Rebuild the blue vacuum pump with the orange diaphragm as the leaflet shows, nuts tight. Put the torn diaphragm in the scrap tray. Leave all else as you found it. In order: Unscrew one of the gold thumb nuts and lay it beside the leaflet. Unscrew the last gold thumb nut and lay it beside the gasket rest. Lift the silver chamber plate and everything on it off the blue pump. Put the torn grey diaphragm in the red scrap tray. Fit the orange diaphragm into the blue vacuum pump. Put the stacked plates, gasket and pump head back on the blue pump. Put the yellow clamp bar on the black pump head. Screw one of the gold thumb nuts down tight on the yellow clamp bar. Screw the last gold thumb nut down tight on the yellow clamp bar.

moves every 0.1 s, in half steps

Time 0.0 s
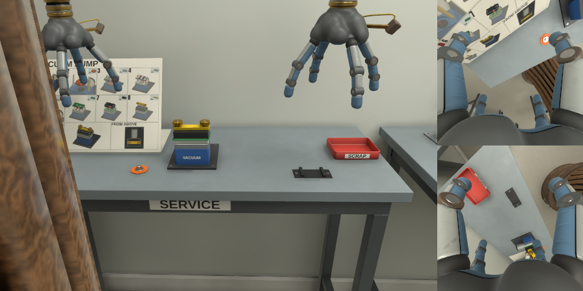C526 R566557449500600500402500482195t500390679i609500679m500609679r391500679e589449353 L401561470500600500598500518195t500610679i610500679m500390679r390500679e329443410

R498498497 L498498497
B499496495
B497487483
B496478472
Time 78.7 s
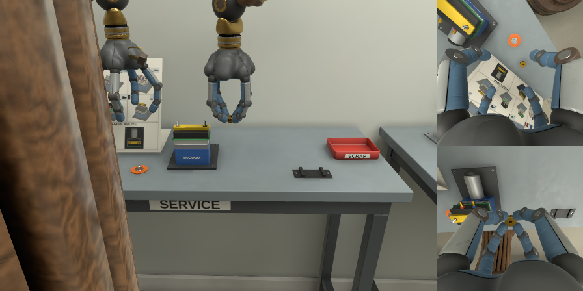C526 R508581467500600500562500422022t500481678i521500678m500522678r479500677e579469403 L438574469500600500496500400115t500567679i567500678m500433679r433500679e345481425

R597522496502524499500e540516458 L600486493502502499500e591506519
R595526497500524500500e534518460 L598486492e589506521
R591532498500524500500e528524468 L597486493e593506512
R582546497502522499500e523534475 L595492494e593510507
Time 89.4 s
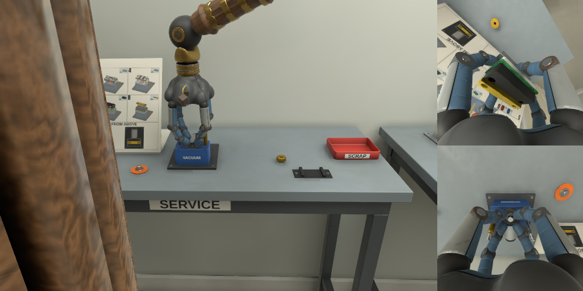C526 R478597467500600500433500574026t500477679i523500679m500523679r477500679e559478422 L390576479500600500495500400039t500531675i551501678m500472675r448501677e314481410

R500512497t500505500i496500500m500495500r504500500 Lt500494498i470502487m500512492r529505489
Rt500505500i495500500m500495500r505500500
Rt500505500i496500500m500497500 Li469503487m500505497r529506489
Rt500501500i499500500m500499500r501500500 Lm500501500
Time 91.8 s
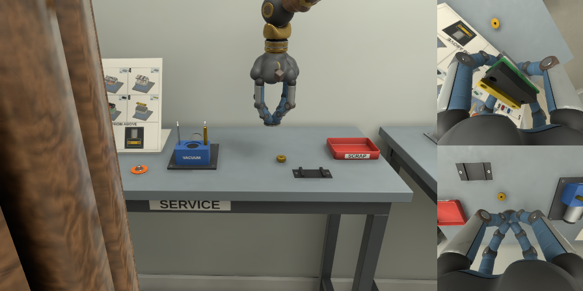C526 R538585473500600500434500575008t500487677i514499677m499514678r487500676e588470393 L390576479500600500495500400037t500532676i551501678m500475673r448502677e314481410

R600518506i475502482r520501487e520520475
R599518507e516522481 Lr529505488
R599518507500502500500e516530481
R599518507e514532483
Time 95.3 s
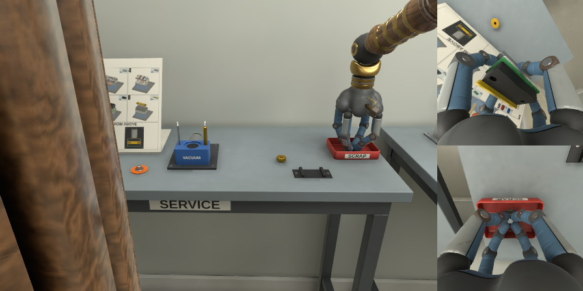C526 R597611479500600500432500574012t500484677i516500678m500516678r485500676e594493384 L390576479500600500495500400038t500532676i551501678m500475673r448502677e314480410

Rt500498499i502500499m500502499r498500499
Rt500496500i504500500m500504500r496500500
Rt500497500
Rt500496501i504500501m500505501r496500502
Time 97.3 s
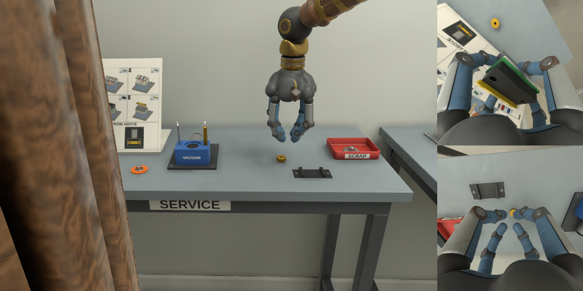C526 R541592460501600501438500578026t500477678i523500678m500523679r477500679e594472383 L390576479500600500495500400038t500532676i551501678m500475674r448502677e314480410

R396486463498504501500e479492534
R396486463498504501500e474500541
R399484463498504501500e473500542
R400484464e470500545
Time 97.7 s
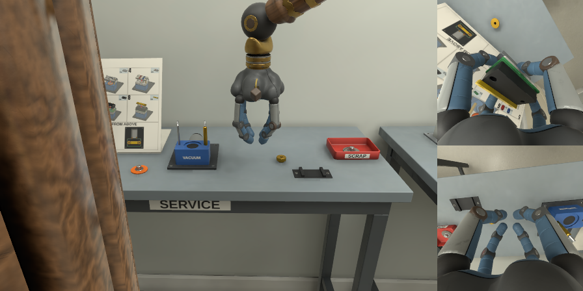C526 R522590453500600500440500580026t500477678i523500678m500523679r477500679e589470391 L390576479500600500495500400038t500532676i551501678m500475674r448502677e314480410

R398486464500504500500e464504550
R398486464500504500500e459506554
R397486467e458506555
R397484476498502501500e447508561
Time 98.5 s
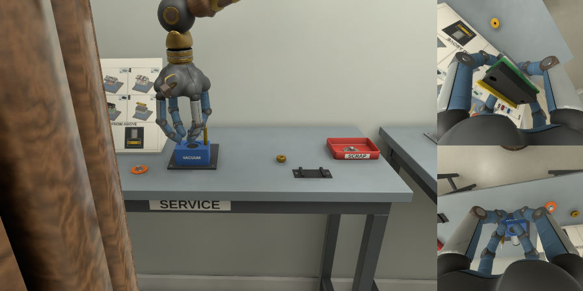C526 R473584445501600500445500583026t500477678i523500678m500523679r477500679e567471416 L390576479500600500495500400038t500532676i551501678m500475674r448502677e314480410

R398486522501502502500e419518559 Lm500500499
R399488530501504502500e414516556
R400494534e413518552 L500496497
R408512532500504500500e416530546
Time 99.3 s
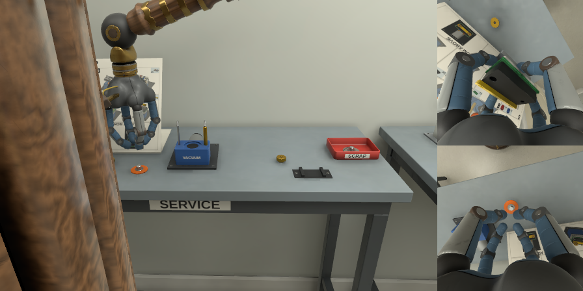C526 R440595457501600499449501586026t500477678i523500678m500523679r477500679e534484434 L389576479500600500495500400038t500532676i551501678m500474673r448502677e314481410

R499536498e490520504 Lm500500501
R502516496e496510501
Re496506501
Lm500501499
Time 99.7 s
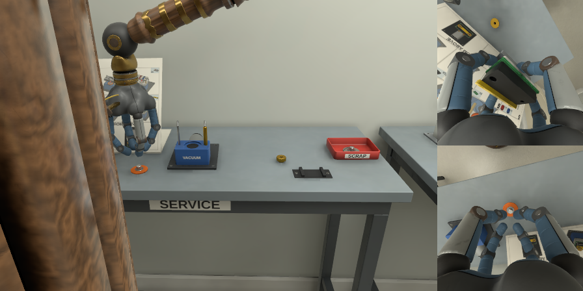C526 R440599456500600500449500586026t500477678i523500678m500523679r477500679e533487435 L390576479500600500495500400039t500532676i551501678m500474674r448502677e314480410

hold
hold
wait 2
R504498499
R504500499
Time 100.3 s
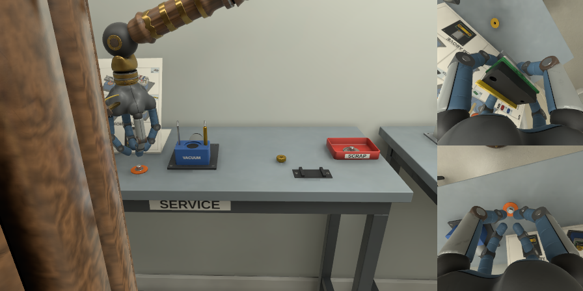C526 R440599457500600500449500586026t500477678i523500678m500523679r477500679e534487434 L390576479500600500495500400038t500532676i551501678m500474673r448502677e314480410

hold
hold
hold
R500506497
R499516498
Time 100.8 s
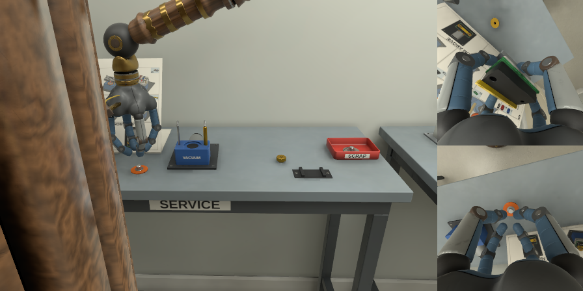C526 R440600457500600500449500586026t500477678i523500678m500523679r477500679e534487434 L390576479500600500495500400038t500532676i551501678m500474673r448502677e314480410

R499530498
R499540498
R499538498
R502530499t500502500i498500500m500497500r502500500e489520502
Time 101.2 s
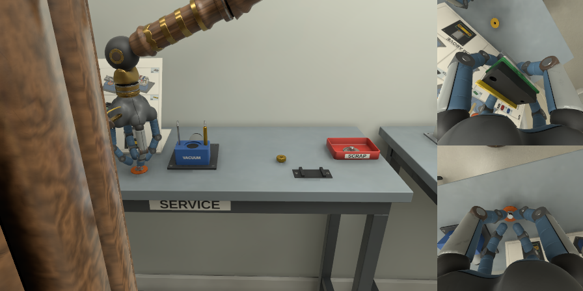C526 R440607457500600500449500586026t500477678i523500678m500523679r477500679e532493435 L390576479500600500495500400038t500532676i551501678m500474673r448502677e314480410

R503524497t500504500i496500500m500495500r504500500
R502518499r504500500
R500508497t500504500i496500500m500495500r505500500
Rt500504500i496500500m500495500r505500500 Lm501500500
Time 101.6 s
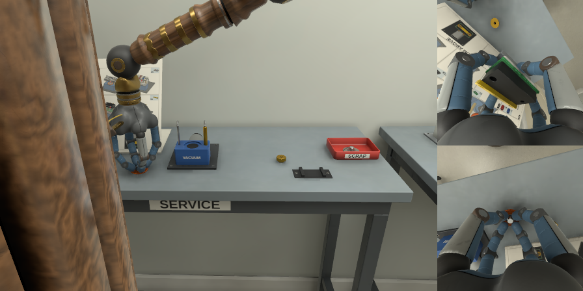C526 R440612457500600500449500586017t500481678i519500678m500518679r481500679e531495435 L390576479500600500495500400038t500532676i551501678m500474673r448502677e314480410

Rt500504500i496500500r505500500
Rt500501499i497500499m500496498r503500498
R500498497t500507496i489500494m500487493r512500493
R500488497t500514492i479500487m500477486r521500487
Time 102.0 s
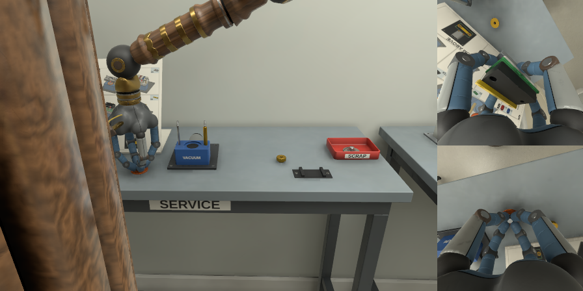C526 R440612457500600500449500586010t500485678i515499678m500514678r486499678e531495435 L390576479500600500495500400038t500532676i551501678m500474673r448502677e314480410

R500472497t500518489i474501483m500473482r526501483 Lm499500500
R502446499e506470500
R506426500i475501483e510454499
R517412501500502500500e520446496
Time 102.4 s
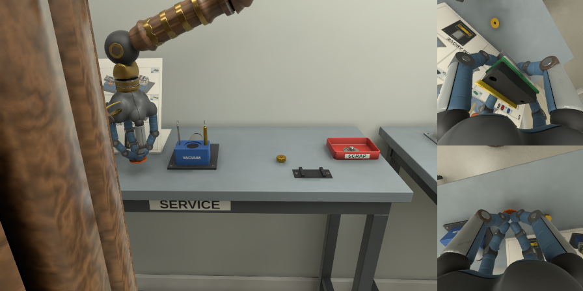C526 R441601457500600500449500586007t500487677i514499677m500513678r486500677e533488434 L390576479500600500495500400039t500532676i551501678m500474673r448502677e314480410

R528406505 Lm500500501
R549412511
R567424516e554452474 Li470502487m500510493r528503489
R584444520e560462469 Lm501509494
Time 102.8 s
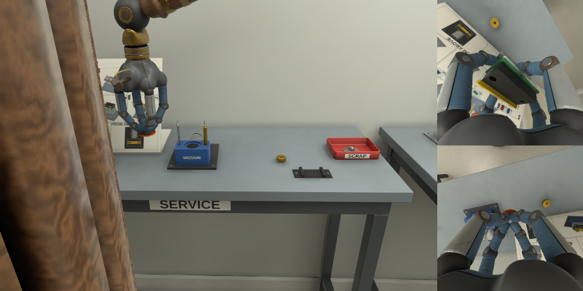C526 R450583460500600501449499586007t500487677i514499677m500513678r486500677e544476430 L390576479500600500495500400037t500532676i551501678m500475673r448502677e314480410

R591458522e566476464 Lm501506496r529504489
R593466522e561482463 Lm501503499
R589474521e552484465
R574488518 Lm500503498
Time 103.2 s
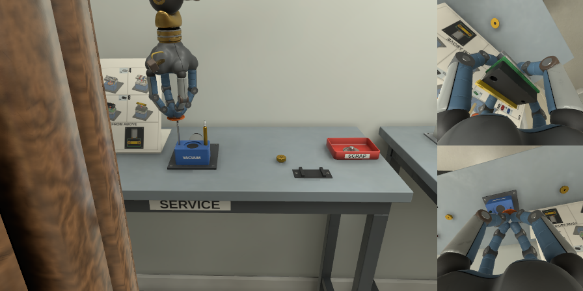C526 R470575465500600500449500586007t500487677i514499677m500513678r486500677e559470421 L390576479500600500495500400036t500532676i551501678m500476672r448501677e314480410

R553508512
R528540505
R510564502e489538512
R502570499
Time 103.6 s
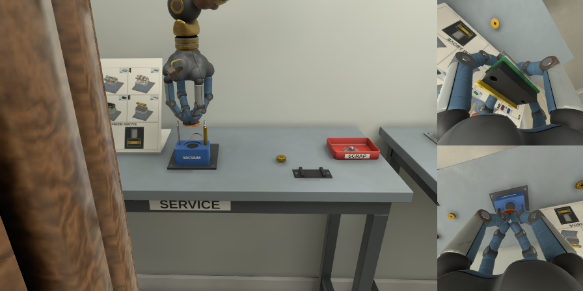C526 R478583467500600500449500586007t500487677i514499677m500513678r486500677e563474419 L390576479500600500495500400036t500532676i551501678m500476672r448501677e314481410

R499560498
R500544497
R500530494
R499514496 Lm499503498
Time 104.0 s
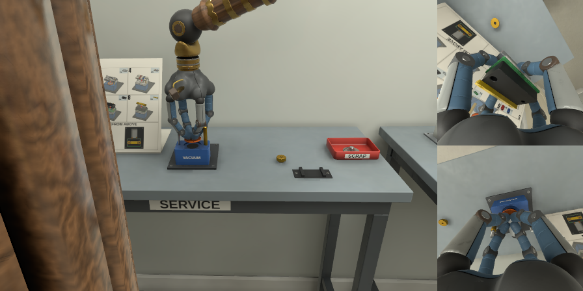C526 R478594467500600500450500586007t500487677i514499677m500513678r486500677e562481420 L390576479500600500495500400036t500532676i551501678m500476672r448501677e314481410

hold
hold
Lt500494498
hold
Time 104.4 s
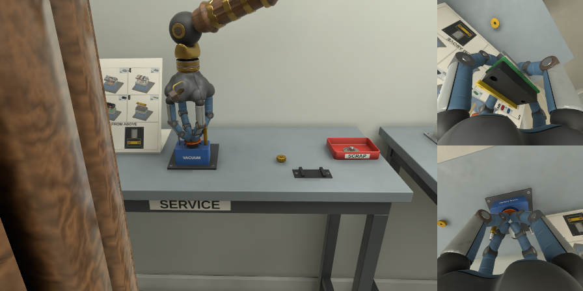C526 R478594467500600500450500586007t500487677i514499677m500513678r486500677e562482420 L390576479500600500495500400037t500532676i551501678m500476672r448501677e314481410

hold
hold
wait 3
R499502498
R497506497 Lm500503499
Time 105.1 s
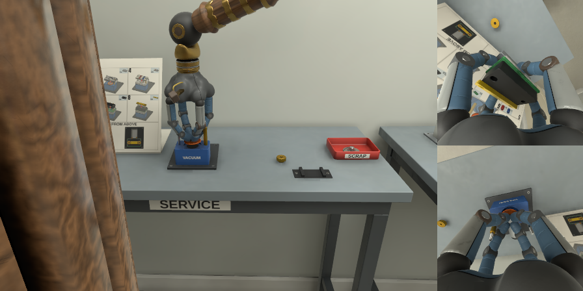C526 R478595467500600500450500586007t500487677i514499677m500513678r486500677e562482420 L390576479500600500495500400037t500532676i551501678m500476672r448501677e314481410

R497510497
R499512498
R499512498
R500510497e488508508
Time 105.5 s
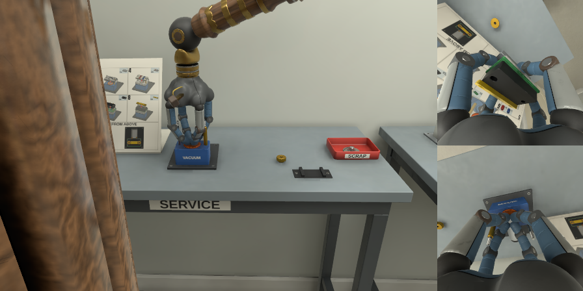C526 R477598467500600500450500586007t500487677i514499677m500513678r486500677e561484421 L390576479500600500495500400037t500532676i551501678m500476672r448501677e314481410

R500504497500496500500t500515491i475502483m499473482r525500483e491500508
R499502496500492500500
R499498496500484500500
R500498497500474500500
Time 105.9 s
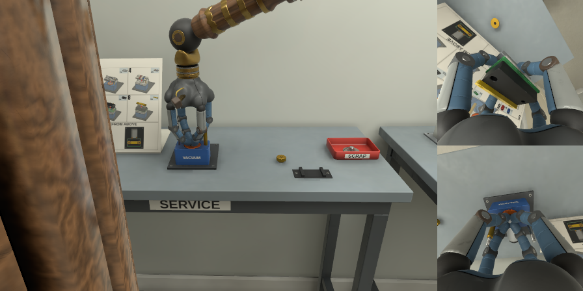C526 R478598467500600500442500581007t500486677i513500677m499513678r486499678e561483421 L390576479500600500495500400037t500532676i551501678m500476672r448501677e314480410

R500500497500468500500
R500500497500466500500 Li469502486
R500500497500468500500i477500485m502473481
R499500498500472500500e490500506
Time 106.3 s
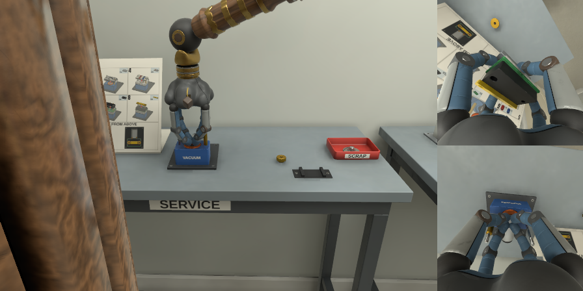C526 R478598467500600500424500565007t500486677i513502676m497513678r487498677e561484421 L390576479500600500495500400037t500532676i551501678m500476672r448501677e314480410

R499500498500480500500
R497500497500488500500t500512493i483499489m503479486r519503488
R499498496t500504498i494500497m501493496r507501497
Rt500499500i501500500m500501500r499500500
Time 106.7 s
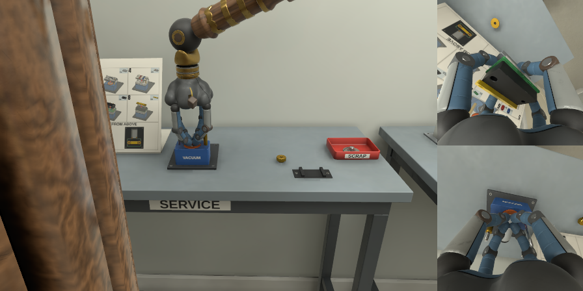C526 R478598467500600500419500559008t500486677i513501677m498514678r486498677e560483421 L390576479500600500495500400037t500532676i551501678m500476672r448501677e314480410

Rt500499500m499501500
Rt500498499i501500499m499502499r499499499
Rt500498499i502500499m500502499r498500499
R499496498t500494500i506500500m500507500r494500500
R500494497500502500500t500494501i507500501m502507501r493501501
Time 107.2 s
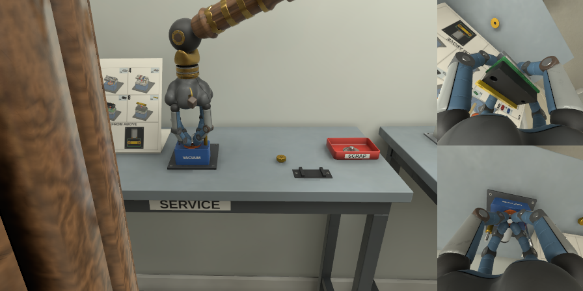C526 R477598467500600500419500559016t500482677i517501676m497518678r482498677e560483421 L390576479500600500495500400037t500532676i551501678m500476672r448501677e314480410

R500492497500508500500i506499502m502506501
R500488497500518500500t500498501r497501501
R499480498500524500500i502499501m501501500r499501501
R499462498500522500500t500499501e500482500 Li469501486
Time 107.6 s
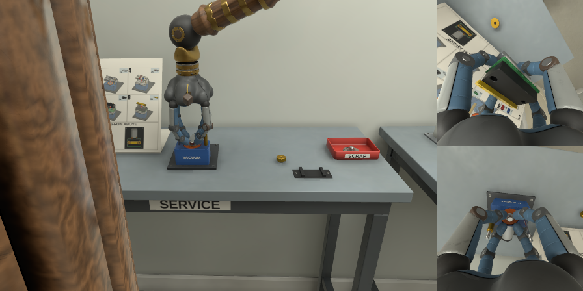C526 R477596467500600500427500568027t500477678i522500678m499523679r477499679e561482421 L390576479500600500495500400037t500532676i551501678m500476672r448501677e314480410

R500444497500518500500e497466500
R500430497500510500500
R500426497
R500438500
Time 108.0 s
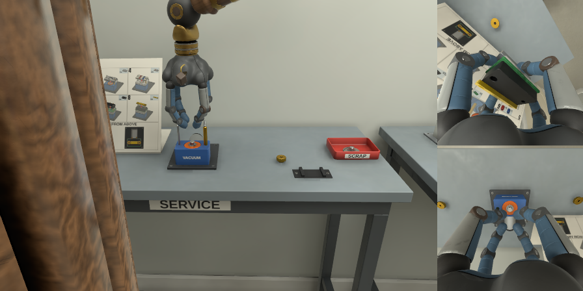C526 R478582467500600501433499574027t500476679i523500678m500523679r477500679e563473419 L390576479500600500495500400037t500532676i551501678m500476672r448501677e314481410

R500464497
R499484498
hold
R499498496
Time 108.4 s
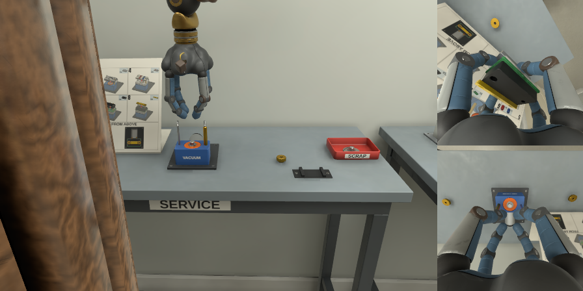C526 R478577467500600500432500574027t500476679i523500678m500523679r477500679e563471418 L390576479500600500495500400037t500532676i551501678m500476672r448501677e314481410

hold
Li469502486
hold
hold
L499504493
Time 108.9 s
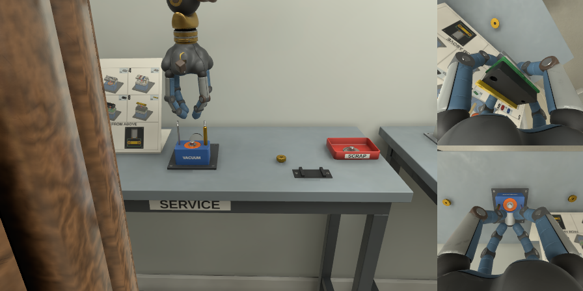C526 R478577467500600500432500574027t500476679i523500678m500523679r477500679e563471418 L390576479500600500495500400037t500532676i551501678m500476672r448501677e314481410

L498514489
L499530480m499502499
L499544474
L498556467e499532498
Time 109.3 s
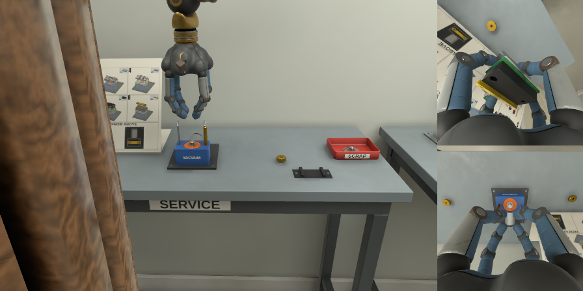C526 R478577467500600500432500574027t500476679i523500678m500523679r477500679e563471418 L390583475500600500495500400037t500532676i551501678m499476672r448501677e313485409

L497560463e495530497
Re491502505 L497556457r528504490e495530494
R500500497 L497552450m500503499e489532491
L495538446r529504489e488522489
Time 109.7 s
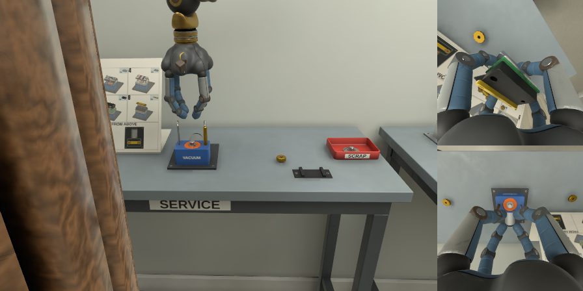C526 R478577467500600500432500574027t500476679i523500678m500523679r477500679e563469418 L389597467500600501495501400037t500532676i551501678m499476672r448501677e310490407

L499534438e487524488
L500524439e487516488
L498518446e487512488
L499510459e489508491
